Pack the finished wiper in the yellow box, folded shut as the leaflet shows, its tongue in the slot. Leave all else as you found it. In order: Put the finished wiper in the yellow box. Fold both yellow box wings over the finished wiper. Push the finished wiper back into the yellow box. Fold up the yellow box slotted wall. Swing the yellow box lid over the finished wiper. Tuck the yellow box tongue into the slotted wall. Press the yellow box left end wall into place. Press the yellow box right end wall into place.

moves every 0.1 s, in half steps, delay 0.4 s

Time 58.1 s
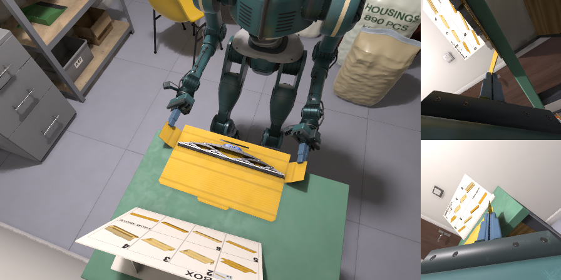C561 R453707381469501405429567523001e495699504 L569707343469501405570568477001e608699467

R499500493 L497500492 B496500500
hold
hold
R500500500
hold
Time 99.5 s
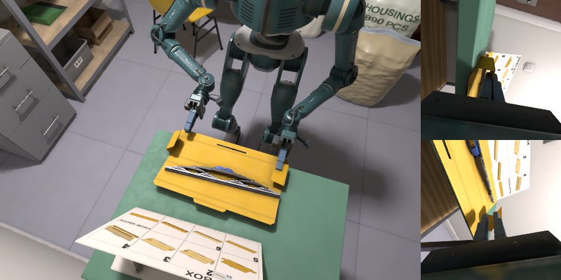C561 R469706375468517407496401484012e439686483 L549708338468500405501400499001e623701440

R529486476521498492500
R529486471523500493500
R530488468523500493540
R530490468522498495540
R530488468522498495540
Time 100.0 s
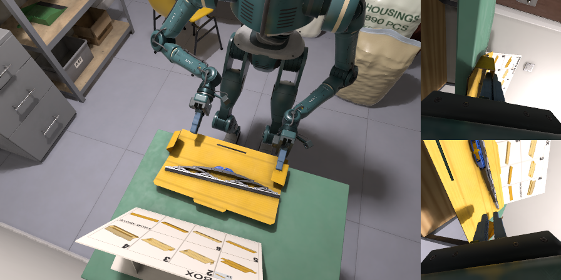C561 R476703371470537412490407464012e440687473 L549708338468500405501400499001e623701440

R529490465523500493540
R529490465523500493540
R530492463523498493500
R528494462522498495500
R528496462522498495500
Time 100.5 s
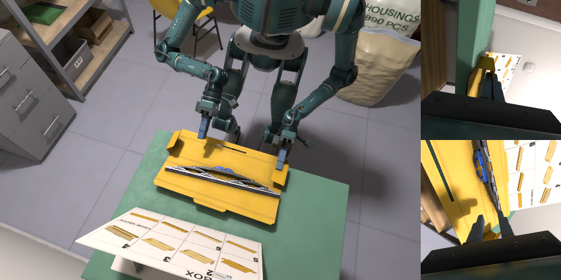C561 R484699363474556421486417446034e447688457 L549708338468500405501400499001e623701440

R526498463523500493500
R524500463521500492500
R524502463521498492500
R523504464522498495500
R520508465522500495500
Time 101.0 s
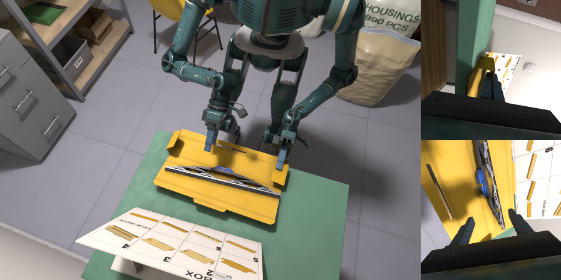C561 R492698353478573435482431430074e456685440 L549708338468500405501400499001e623701440

R519510469523500493500
R515512472521498492500
R513514473520498494500
R511516476522500495500
R508516482522500495500
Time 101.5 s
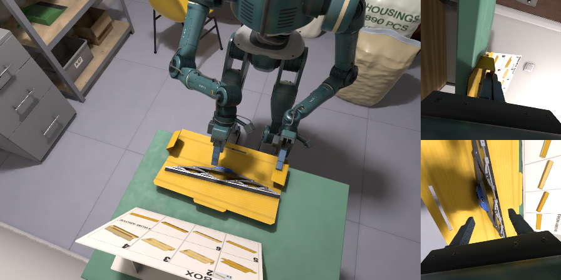C561 R498699343483586451479448417074e466679427 L549708338468500405501400499001e623701440

R505518485521498492500
R503518488521498492500
R504514491518500495500
R502508496510500498500
hold
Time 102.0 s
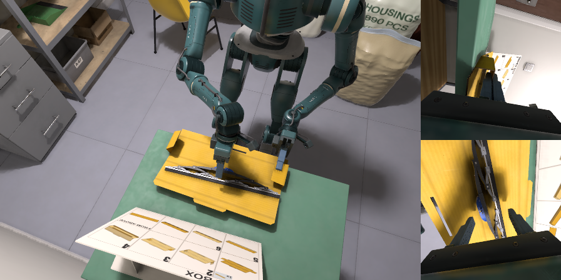C561 R501702337489595470477468408074e474672417 L549708338468500405501400499001e623701440

hold
hold
hold
hold
R498506499
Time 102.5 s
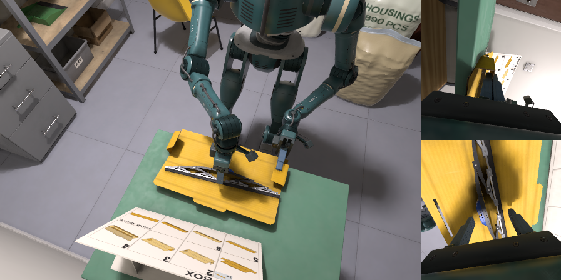C561 R502706335493598482477481405074e478667413 L549708338468500405501400499001e623701440

R499510497
R499514497
R501512498
R500512500
R500512500
R501512498
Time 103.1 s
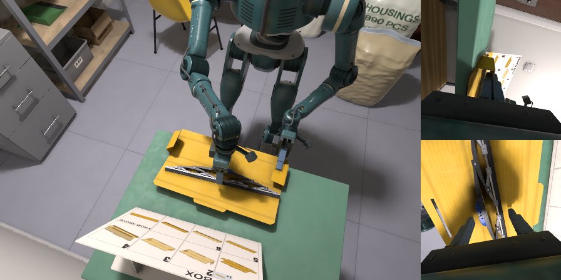C561 R502707335493598481477480405074e478667414 L549708338468500405501400499001e623701440

R501512498
R499510497
R499512497
R499512497
R501512498
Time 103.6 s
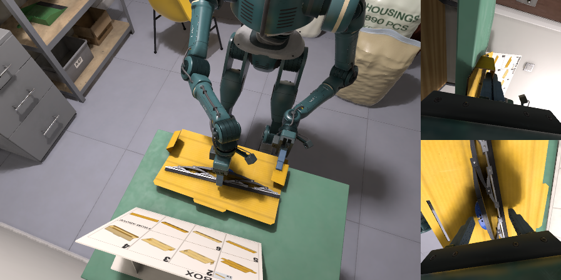C561 R502710334493598481477480405074e479668414 L549708338468500405501400499001e623701440

R499510497
R499510497
R499510497
hold
R500502500
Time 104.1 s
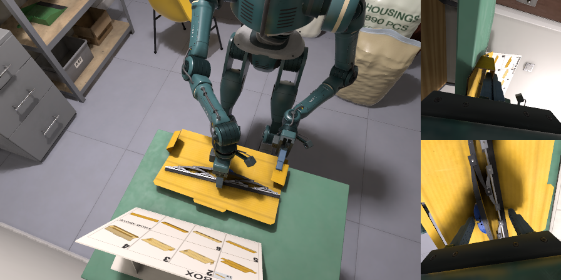C561 R501713334493598481477480405074e479668414 L549708338468500405501400499001e623701440

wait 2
R500502500500500500496
hold
R501502498500500500496
R501502498500500500496
R501500498500500500496
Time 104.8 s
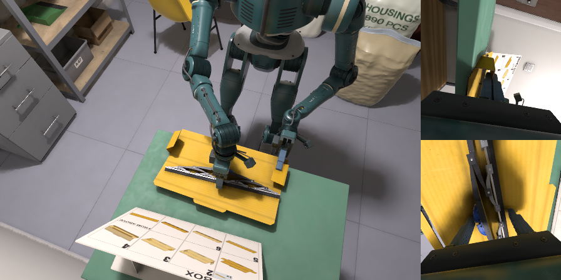C561 R501714334493598482477480405074e480668414 L549708338468500405501400499001e623701440

R498500499500500500496
R498500499500500500496
R500500500498500499496
R500500500
R500500500500500500496
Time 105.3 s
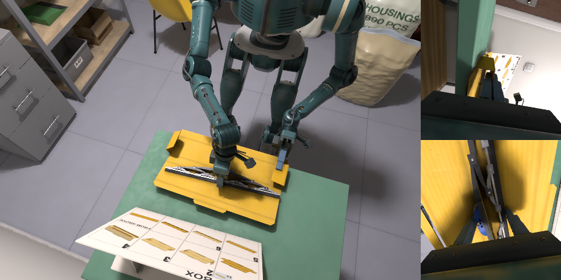C561 R501715334493598482477481405062e480668414 L549708338469500405501400499001e623701440

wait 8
R498500499500504500500
R497498501501506498500
R495498502501510498500
R495498502501510498500
R495498502503508499500
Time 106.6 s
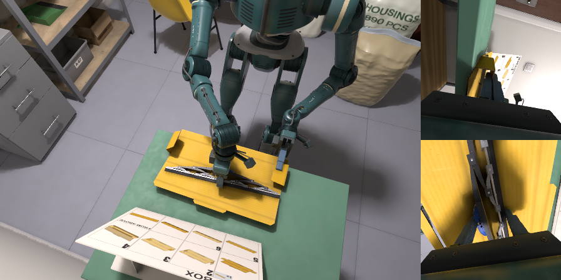C561 R501715334493598482477481405061e480668414 L549708338469500405501400499001e623701440

R495498502503508499500
R497498501
hold
R500498500500500500500
hold
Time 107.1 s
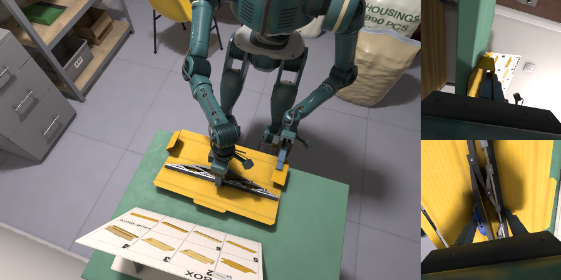C561 R500714334493598483470482406061e480668414 L549708338468500405501400499001e623701440

R500500500
hold
R502500505503500499500
R504502511505500498500
R505502513505500498500
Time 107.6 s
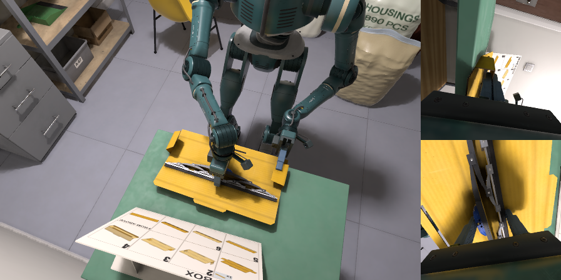C561 R500714334494599484469483407061e480668414 L549708338468500405501400499001e623701440

R505502513505500498500
R503502512
R504502511503500499500
R504502511504500500500
R505502513
R505502513503500499500
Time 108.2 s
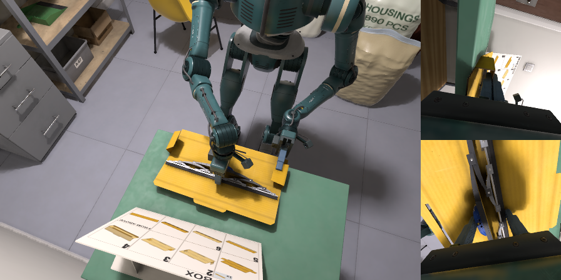C561 R501714337495599487468486406061e480669414 L549708338468500405501400499001e623701440

R503502512503500497500
R504502511
R504502511504500500500
R503502512
R505502513503500499500
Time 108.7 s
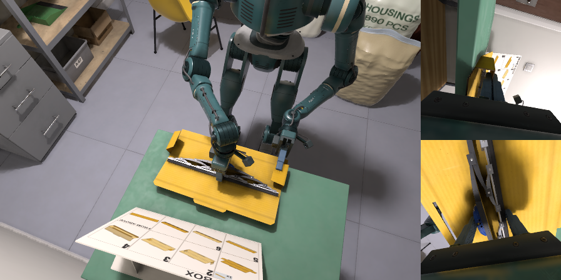C561 R502715340495599490468489406061e479670415 L549708338468500405501400499001e623701440

R505502513503500497500
R504502511
R504502511503500499500
R503502512504500500500
R503502512
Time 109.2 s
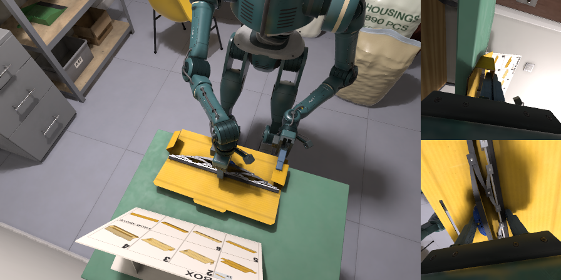C561 R503715343496600493468492406061e479672416 L549708338468500405501400499001e623701440

R503502512505500498500
R506502511
R506502511503500497500
R503502512504500500500
R503502512505500498500
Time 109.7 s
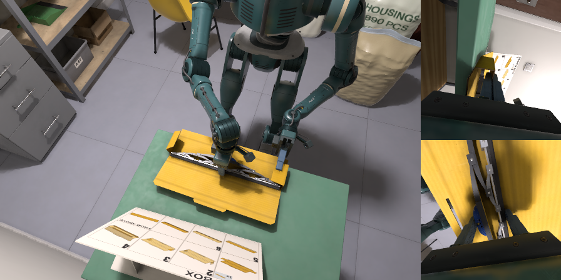C561 R504716346497600496468495405061e479673418 L549708338468500405501400499001e623701440

R504502511505500498500
hold
R501504503
hold
hold
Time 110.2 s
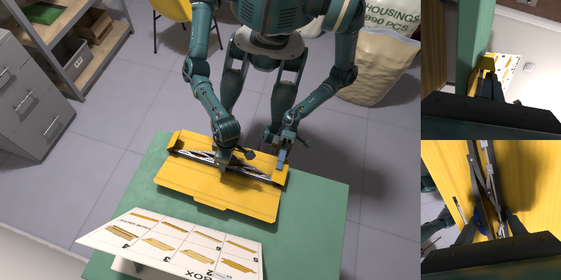C561 R505716349499600499468499405061e479674418 L549708338468500405501400499001e623701440

R500500500
hold
hold
hold
R500500500500500500514
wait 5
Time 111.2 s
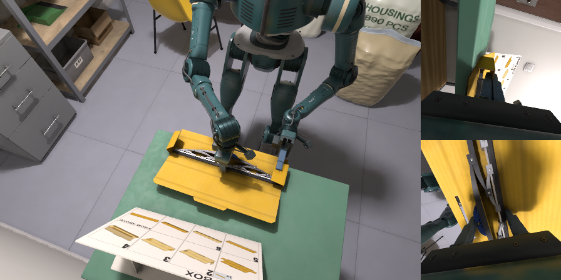C561 R505716350500600501468501405063e479674418 L549708338468500405501400499001e623701440

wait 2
R498490499
R500476500499500502500
R501464503
R502462505
R499472506492500503500
R496482505482500505460
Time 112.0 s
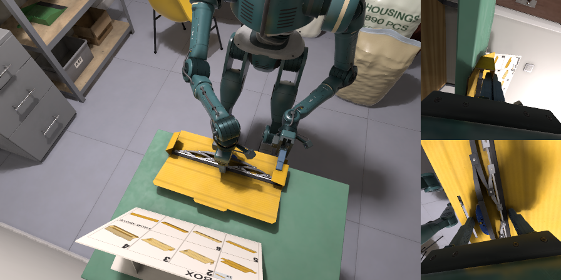C561 R505715350500600501468501405075e479674418 L549708338469500405501400499001e622701440

R493488506477500507460
R490488508477500507460
R492488512479500508460
R490488513479500508460
R490490517479500508500
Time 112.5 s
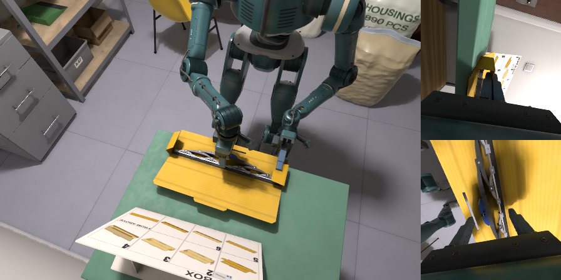C561 R505707351497600492468491406071e476675419 L549708338469500405501400499001e623701440

R488490521479500508500
R487490523477500507500
R486492525477500507500
R486494525479500508500
R486496526479500508500
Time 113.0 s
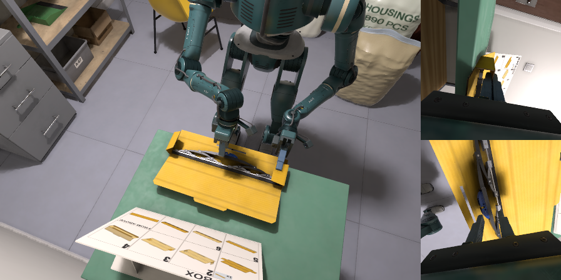C561 R502704355490595472469470410026e470681427 L549708338469500405501400500001e623701440

R485498528479500508500
R487500529479500508500
R486500531479500508500
R486502531477500507500
R485504533477500507500
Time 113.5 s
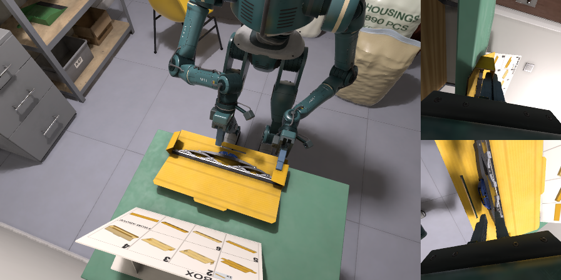C561 R499702362483587453472450418018e462686436 L549708338469500405501400499001e623701440

R485506533479500508500
R486508531479500508500
R486510531476500509500
R487512529476500509500
R487514527479500508500
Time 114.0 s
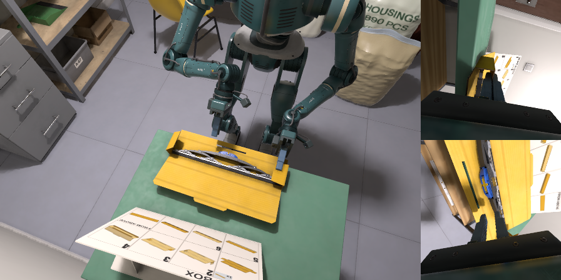C561 R495703370478574436476432430018e455690449 L549708338469500405501400499001e623701440

R488516525479500508500
R486518525477500507500
R488520521477500507500
R488524516479500508500
R490524513479500508500
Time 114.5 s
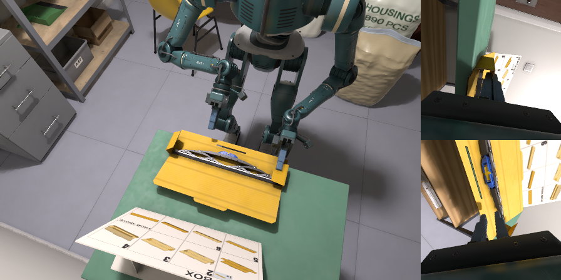C561 R491706377473557423482418445018e448691463 L549708338469500405501400499001e623701440

R491522511477500507500
R490522507477500507500
R490522502479500508500
R493520497479500508500
R494518493477500507500
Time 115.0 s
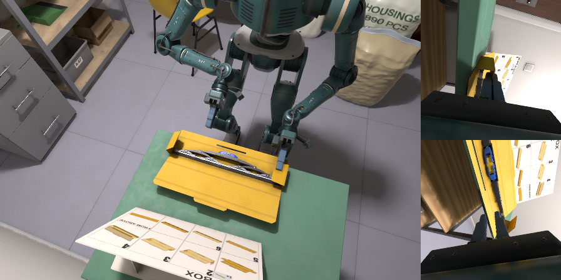C561 R488711382470538413488408464018e445691474 L549708338469500405501400499001e623701440

R494512489477500507500
R494510489477500507500
R495504487479500508500
R495500487479500508500
R496498489487500505500
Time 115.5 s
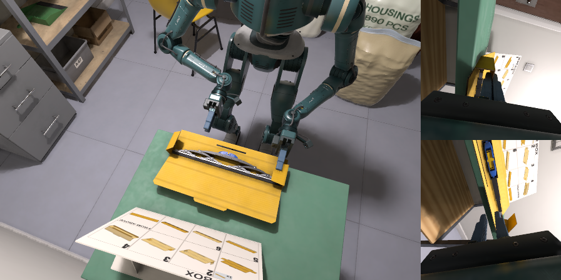C561 R486716382468517407494402484018e446692479 L549708338469500405501400499001e623701440

hold
hold
hold
R495500491500500500496
R492500483
